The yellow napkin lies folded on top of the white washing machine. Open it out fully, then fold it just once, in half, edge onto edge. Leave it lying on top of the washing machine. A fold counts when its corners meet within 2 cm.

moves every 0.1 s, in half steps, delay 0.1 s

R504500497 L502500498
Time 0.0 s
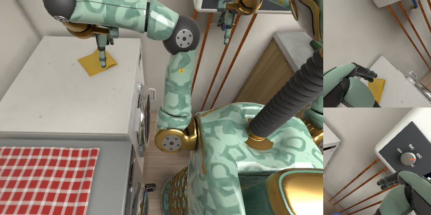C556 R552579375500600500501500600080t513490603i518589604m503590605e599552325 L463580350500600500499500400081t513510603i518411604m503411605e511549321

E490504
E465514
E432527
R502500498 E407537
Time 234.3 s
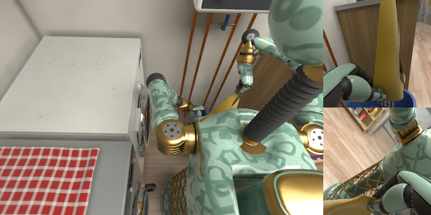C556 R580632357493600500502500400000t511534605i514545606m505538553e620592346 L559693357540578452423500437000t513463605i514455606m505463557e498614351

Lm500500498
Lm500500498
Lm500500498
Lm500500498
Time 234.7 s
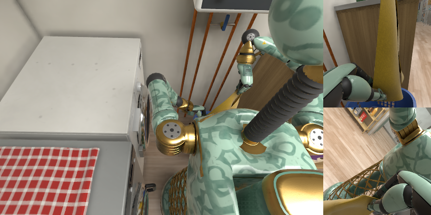C556 R580632357493600500502500400000t511534605i514545606m505538553e620592346 L559693357540578452423500437000t513463605i514455606m505463555e498614351

hold
hold
hold
hold
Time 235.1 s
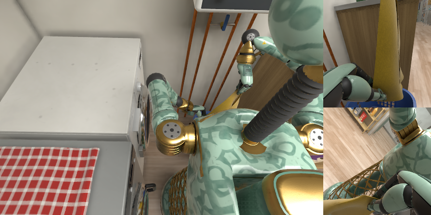C556 R580632357493600500502500400000t511534605i514545606m505538553e620592346 L559693357540578452423500437000t513463605i514455606m505463553e498614351

hold
hold
hold
hold
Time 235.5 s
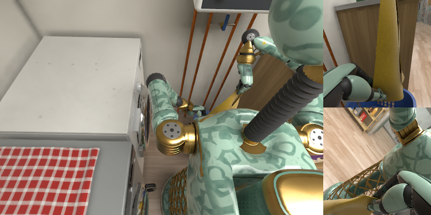C556 R580632357493600500502500400000t511534605i514545606m505538553e620592346 L559693357540578452423500437000t513463605i514455606m505463553e498614351

hold
hold
hold
hold
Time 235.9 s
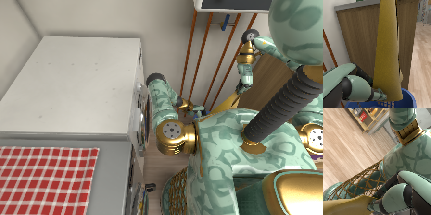C556 R580632357493600500502500400000t511534605i514545606m505538553e620592346 L559693357540578452423500437000t513463605i514455606m505463553e498614351

E509497
E533489
E564479
E590470
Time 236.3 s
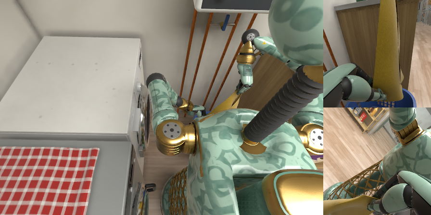C556 R580632357493600500502500400000t511534605i514545606m505538553e620592346 L559693357540578452423500437000t513463605i514455606m505463553e498614351

E599467
E586471
E555482
hold
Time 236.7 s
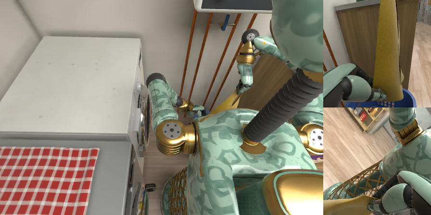C556 R580632357493600500502500400000t511534605i514545606m505538553e620592346 L559693357540578452423500437000t513463605i514455606m505463553e498614351

hold
hold
hold
hold
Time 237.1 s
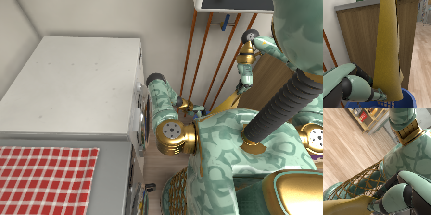C556 R580632357493600500502500400000t511534605i514545606m505538553e620592346 L559693357540578452423500437000t513463605i514455606m505463553e498614351

hold
hold
Le493506497
Le478516493
L499500496e475522490
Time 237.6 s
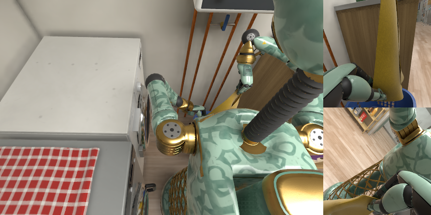C556 R580632357493600500502500400000t511534605i514545606m505538553e620592346 L559693357540578452423500437000t513463605i514455606m505463553e496616350

Le480522491
Le482520490
Le485520491
Le487520492
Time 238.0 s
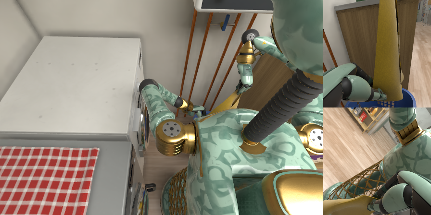C556 R580632357493600500502500400000t511534605i514545606m505538553e620593346 L559693357540578452423500436000t513463605i514455606m505463553e490620348

Le490518492
Le489520490
Le488522489
Le490522488
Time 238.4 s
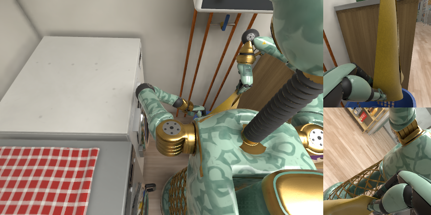C556 R580632357493600500502500400000t511534605i514545606m505538553e620593346 L559693357540578452423500436000t513463605i514455606m505463553e487624345

Le492522488
Le491526487
Lt502479492e493530485
Le490530480
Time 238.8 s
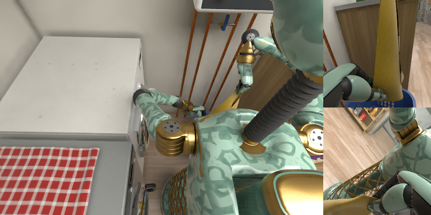C556 R580632357493600500502500400000t511534605i514545606m505538553e620593346 L559693357540578452423500437000t513463605i514455606m505463553e485629342

L501498497e493534478
R501498497499500503500 L494492499501498502500m500500499e487524480
R505492497500502512500 L477476498503490505500e471490488
R508484497501502521500 L463458498507484507500e458450498
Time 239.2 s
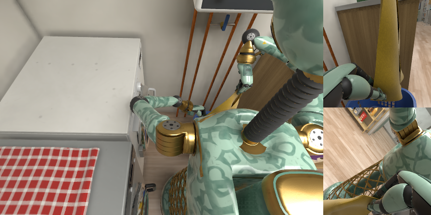C556 R580631357489599500501500400000t511534605i514545606m505538553e621593345 L557691357540579454425500434000t513462605i514454606m505462553e480631338

R509480496501502523500 L460446497509482506500
R507480496501502523500 L463442498507482507500e469420504
R507478496501502523500 L466440496507482510500e470426494
R508478497499502524500 L468440495507482510500
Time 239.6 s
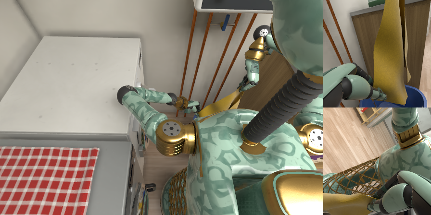C556 R581626357472596501500501400000t511534605i514545606m505538553e628593343 L548679358541584465434500424000t513463605i514455606m505462553e471614338

R505476497499504524500 L469440496507482510500
R503476498501504523500 L469438496508484512500
R503474498501502523500 L472436497508486512500
R505474497501502523500 L473436499508486512500
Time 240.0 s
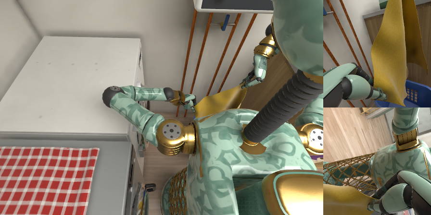C556 R582620357455589502497501400000t511534605i514545606m505538553e632594340 L541665358538589475445500417000t514463605i514455606m505462553e463609329

R505474497501504523500 L472436501508486512500
R504472495501504523500 L473434503509486513500
R502470496500504526500 L472432501507486515500
R501470497500504526500 L472430501510488515500
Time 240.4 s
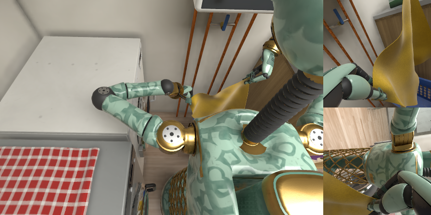C556 R582614357439579504494500400000t511534605i514545606m505538553e636594338 L534650360531594485454501411000t514463605i514455606m505462553e459602323

R499468498503504527500 L472424504513488516500
R497466499503504527500 L470420505513488516500
R494464499501504528500 L468418506515488516500
R492462498501504528500 L468416506515488516500
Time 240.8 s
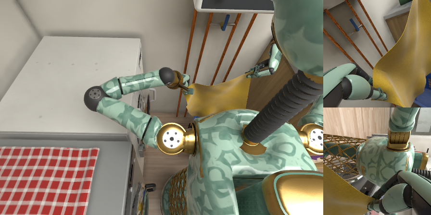C556 R581606358425565507491500400000t511534605i514545606m505538553e639595336 L527633361521598497462505408000t515463605i514455606m505462553e458595318

R490460499504504528500 L469416508516488518500
R488462500503504527500 L471416507516488518500e509472499
R487462499502506525500 L473418506516488518500
R487460499504506524500e497512507 L473420506516488518500
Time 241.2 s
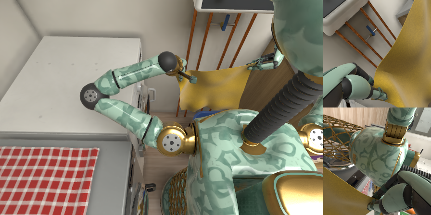C556 R578597358414549511487500401000t511534605i514545606m505538553e640596335 L520615364507599510470512405000t515463605i514455606m505462553e459589316

R484460498504504524500e495514508 L474424505515488519500
R482462498501504521500e494510506 L474428505514488517500
R478462495502506518500e490506511 L471430502514488517500
R471460492504506517500e491504508 L466430498514490517500
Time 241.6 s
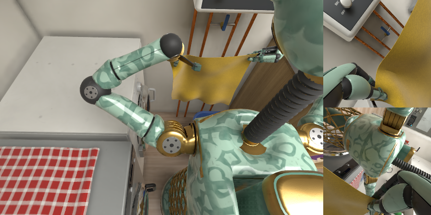C556 R573587358408535515484500401000t511534605i514545606m505538553e639598336 L513599365493598520476518405000t515463605i514455606m505462553e462581315

R465458490504504517500e486498511 L459428496514490517500
R456456488504504517500e483494514 L452428493516488518500
R450456485503506515500 L446430490516488518500
R447458484503506515500 L440434489514488517500e502492492
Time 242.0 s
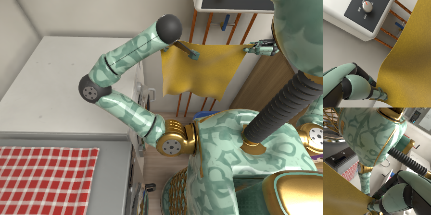C556 R564578356405524519480500402000t511534605i514545606m505538553e636596338 L502583365479593530481526405000t515463605i514455606m505462553e463577312

R443462482503506512500e473498517 L440442489511488517500
R441468483503506512500e470500520 L440452489509490518500
R440476482502506511500 L439462487509490518500
R439482480501506509500 L438472485506490517500
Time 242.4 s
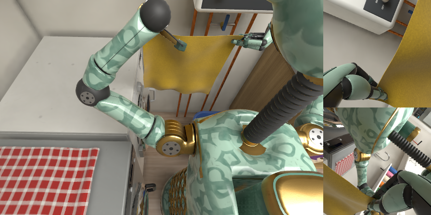C556 R551570353404516524476500403000t511534605i514545606m505538553e631594341 L488572362465587534485530406000t515463605i514455606m505462553e462577309

R438490478503506508500 L437482484505492518500
R436494475502506506500 L436488482504492517500
R431496471502506506500e463496517 L433492477503492515500
R426496467503506505500e454492518 L429494475503492515500
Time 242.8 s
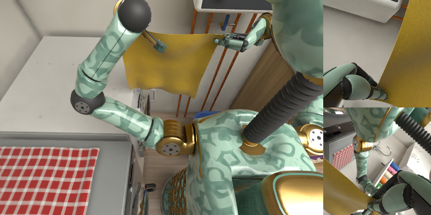C556 R536568349405511528471500404000t511534605i514545606m505538553e624592344 L473569359453582534486531406000t516463605i514456606m505462553e459581305

R422498465502506503500 L425494472504492517500
R421498463502506503500 L424494471501492516500
R423498462501506504500 L424494468501494516500e487532494
R426500462501506504500 L427496469503494515500e487534499
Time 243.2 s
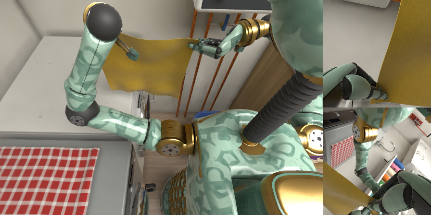C556 R518567341406509532467500405000t511534605i514545606m505538553e613586346 L455567353443575532487531406000t516463605i514456606m505462553e456587302

R429500465502506503500 L430498469502492513500e488530493
R433500467502504503500 L434498469502494513500e490528492
R436502468502504503500 L438500467500494512500
R438504467 L438502467500494512500
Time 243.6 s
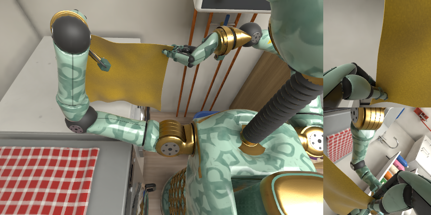C556 R502567334407506536464500407000t511534605i514545606m505538553e602579344 L439567346435570530489531405000t516463605i514456606m505462553e453593300

R439506465501504502500 L439502465500494512500
R439506465502504503500 L440502467499494513500
R443506468502504503500 L444502469499494513500
R451506472 L453504471498496511500
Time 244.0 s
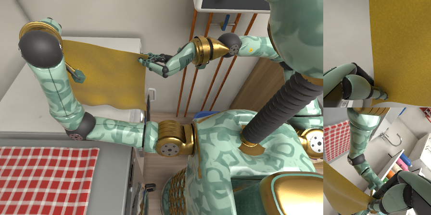C556 R488568327408504538462500407000t511534605i514545606m505538553e591574339 L425568339428564527490529405000t516463605i514456606m505462553e452597298

R460506476501502502500 L462504475
R471504481 L470502479499498506500
R480504484 L480502484
R487502487 L487502487
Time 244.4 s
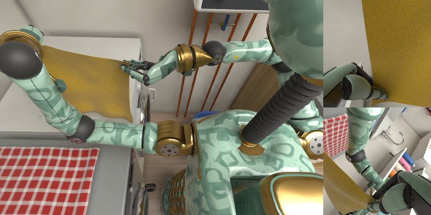C556 R480569323408504539461500408000t511534605i514545606m505538553e583572335 L417569335425562526490528404000t516463605i514456606m505462553e452598297

R492502488 L491500489500498500500
R496502491 L495500492
L499500496
R502500496
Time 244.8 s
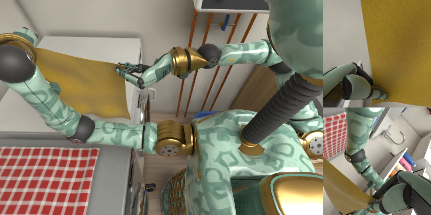C556 R479569322408504539461501408000t511534605i514545606m505538553e582572334 L416569334425562525491528404000t516463605i514456606m505462553e452598297

hold
hold
hold
hold
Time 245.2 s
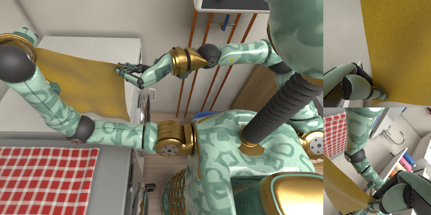C556 R479569322408504539461500408000t511534605i514545606m505538553e582572334 L416569334425562525491527404000t516463605i514456606m505462553e452598297

L505498497
R505500497
hold
hold
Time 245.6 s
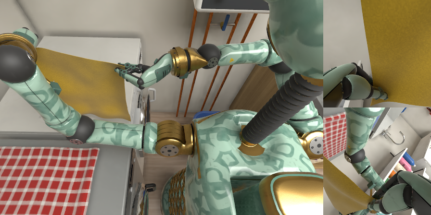C556 R479569322408504539461500408000t511534605i514545606m505538553e582572334 L416569334425562525491527404000t516463605i514456606m505462553e452598297

R503500498 L503500498
hold
hold
hold
hold
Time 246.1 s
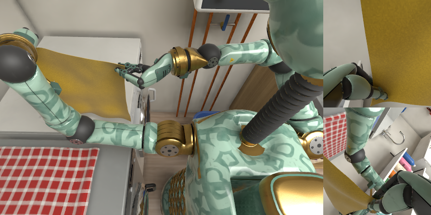C556 R479569322408504539461500408000t511534605i514545606m505538553e582572334 L416569334425562525491527404000t516463605i514456606m505462553e452598297

hold
hold
hold
hold
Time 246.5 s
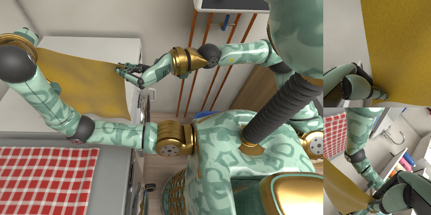C556 R479569322408504539461500408000t511534605i514545606m505538553e582572334 L416569334425562525491527404000t516463605i514456606m505462553e452598297

R508504487 L508502483499502498500
R514508477500502500500 L512506471498502497500
R514510477499504498500 L512510471498502497500
R512514485 L509514480498500497500
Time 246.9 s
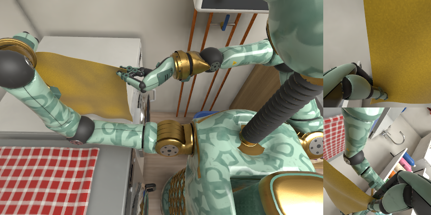C556 R480571319408504540460500408000t511534605i514545606m505538553e584568331 L417570329427563525490526404000t516463605i514456606m505462553e452599296

R509518499498502497500 L507518496499500496500
R507522510498502497500 L505522508497502495500
R506526520496502498500 L505524518497502495500
R506528527495502496500 L505528526497502495500
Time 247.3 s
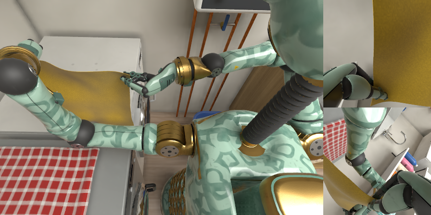C556 R481575321409507541459499409000t511534605i514545606m505538553e585569332 L418575331429566524490525404000t516463605i514456606m505462553e452602296

R508530538492506495500 L505530537497502495500
R509534547491508497500 L505534544496504493500
R510540556490510495500e497520514 L509538554495506492500e499516491
R507542562488512496500e500536526 L509542561495506492500e501512490
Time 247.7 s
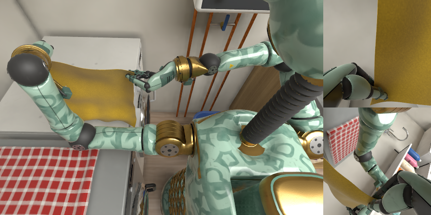C556 R482582331412512545454495411000t511534605i514545606m505538553e586573337 L419583341433571523489522403000t516463605i514456606m505462553e451606295

R509552568483514496500e500546533 L507548562495504492500
R509558568482516498500e501548531 L508554567495504492500
R509560566480518499500e496544524 L509558568493504493500
R508562564480518499500 L510562567491504494500
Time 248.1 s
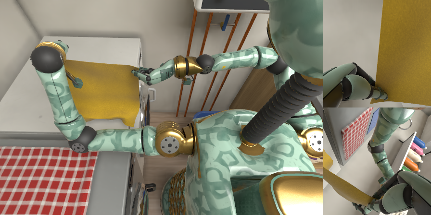C556 R484595347417521552444483419000t512534605i514545606m505538553e587583344 L420595356438576521488517402000t516463605i514455606m505462553e451607294

R510562563478518500500 L509564566490504495500
R510564563476518499500 L509566566490504495500
R510564563474518500500 L509566566491502494500
R510564563472518501500 L511564564492502495500
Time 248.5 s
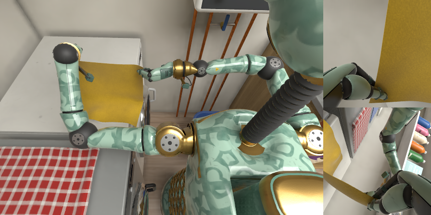C556 R485609362424531558435470431000t512534605i514545606m505538553e588595348 L422610371442580515487509401000t515463605i514455606m505462553e451606298

R510564563471518502500 L511564564491504497500
R509562561469518504500 L511564564491504497500
R508560557469518504500 L510562560492502498500
R510556553469516504500 L510558553492502498500
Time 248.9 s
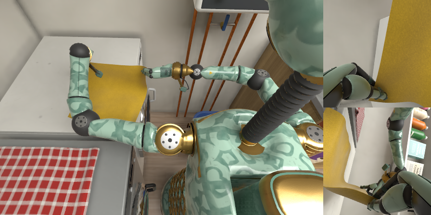C556 R487624376431543559428454449000t512534605i514545606m505538553e587611349 L423624385444582510485502401000t515463605i514455606m505462553e453603306

R510554548472516504500 L510554548492502498500
R508552542474514505500 L509550547492500498500
R508546538477514505500 L509546539493500500500
R508542531480514506500 L509540532494500502500
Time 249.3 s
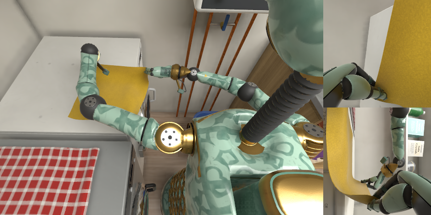C556 R488636387435552556425443467000t512534605i514545606m505538553e582623345 L425636395445584504485495401000t515462605i514455606m505462553e456601318

R507534522483510504500 L509532525494502502500
R508528516488508503500 L508526519
R507522510491506501500 L508522512498500501500
R506516506494504502500 L506516506
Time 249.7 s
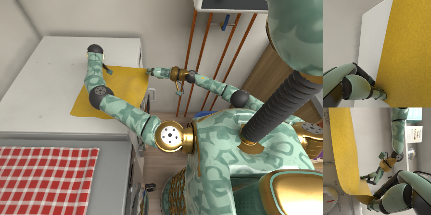C556 R489643392438556554425438478000t512534605i514545606m505538553e577627342 L425642401445583501485492402000t514462605i514455606m505462553e460602325

R506508498 L506508501
R506502494498502501500 L505504497
R505498497499502498500
hold
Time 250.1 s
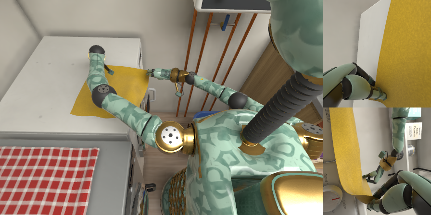C556 R489644392438557554425437480000t512534605i514545606m505538553e576627341 L426643401445583502485492401000t514462605i514454606m505462553e461602326

hold
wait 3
R504496495
hold
hold
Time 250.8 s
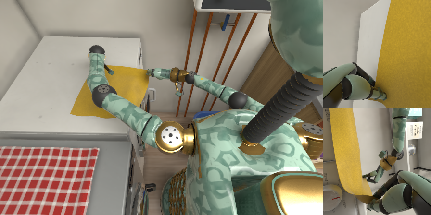C556 R489644392438557554425437480000t512534605i514545606m505538553e576627341 L426643401445583502485492401000t514462605i514454606m505462553e461602326

hold
Rt502516493i503483493m500500501
Rt502501498i501498498m500499504
Rt501483500i499516500m500498507
Rt500478499i498522499m500500505
Rt500479500i499521500m500500502
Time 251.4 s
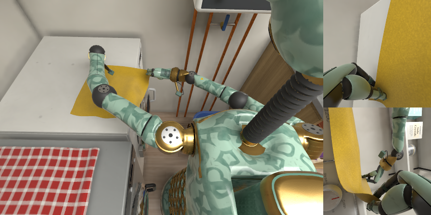C556 R489644392438557554425437480005t513526605i514553606m505536558e576627341 L426643401445583501485492401000t514462605i514454606m505462553e461602326

Rt500489499i500510499m500500502
Ri500503500m500500503
Rt500499500m500500503
hold
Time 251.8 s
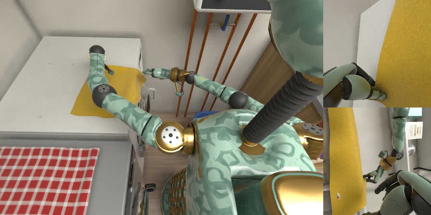C556 R489644392438557554425438480028t513511604i513568605m505537561e576627341 L426643401445583501485492401000t514462605i514454606m505462553e461602326

hold
hold
hold
hold
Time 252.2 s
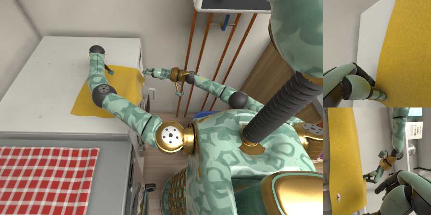C556 R489644392438557554425438480028t513511604i513568606m505537562e576627341 L426643401445583501485492401000t514462605i514454606m505462553e461602326

hold
hold
hold
R518500495501500502500
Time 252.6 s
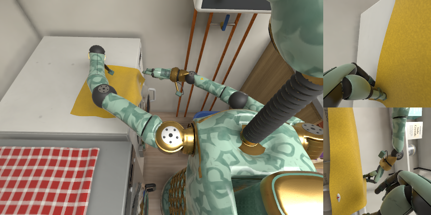C556 R489644392438557554425438480028t513511604i513568606m505537562e576627341 L426643401445583501485492401000t514462605i514454606m505462553e461602326

R541502490
R559504488 L497502495501498502500
R566504488 L487502494505496504500
R573504491505498497500 L477502491509494506500
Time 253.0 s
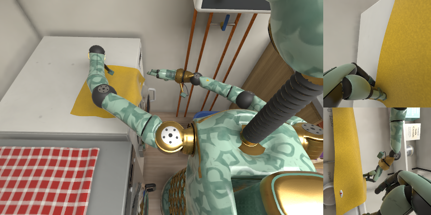C556 R498645391438557554425437480028t513511604i513568606m505537562e591630345 L425643401444583502486492401000t514462605i514454606m505462553e461602326

R585502495513494494500 L475500490512492507500
R594498498520492494500 L474498489510492508500
R597498502522492493500 L476496489510494508500
R598500503522494493500 L477496491510494508500
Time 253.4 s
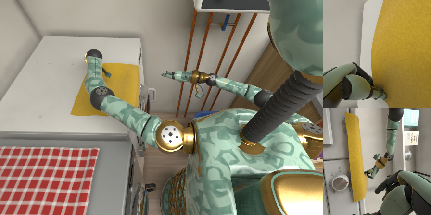C556 R516646391438553557424443471028t513511604i513568606m505537562e610632345 L418643400440580505491499400000t514462605i514454606m505462553e459603323

R598500503520494494500e565510479 L477498491510494508500
R599498505520492494500e560508475 L483498492509494506500
R599498505522492493500
R599500505522492493500
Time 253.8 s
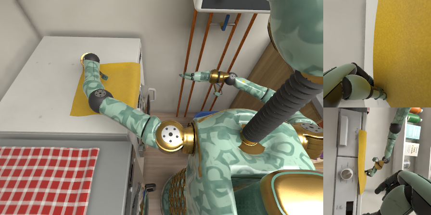C556 R537645392437547562423452459028t513511604i513568606m505537562e625634339 L413643400436577507495505400000t515462605i514454606m505462553e458604322

R599500505521494491500
R577500505516496495500
R539500501508498497500
hold
